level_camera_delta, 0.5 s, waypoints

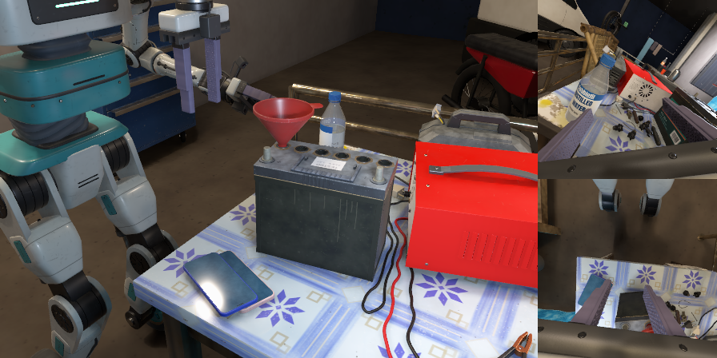R -128 300 849, 0 100 0, 59 0 81, 60. L 52 447 1154, 83 16 -53, -32 -64 -70, 128. Camera 590, 0 48 87, 100 0 0

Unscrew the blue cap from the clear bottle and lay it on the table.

R515529483500614500500 L541539551564496467500
